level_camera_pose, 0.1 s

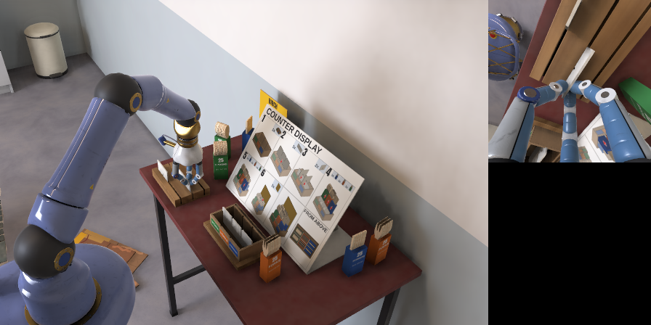R -163 944 1134, -5 100 7, 86 1 52, 3, tips 0 -11 147, 7 5 147, -7 5 147. Base. Camera 1812, 0 61 79, 100 -1 0
R459736533495600507586501552003t500500500i500500500m500500500 B500500500

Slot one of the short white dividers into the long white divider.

R459736533495600507586501552021t500526483i471482475m528483476
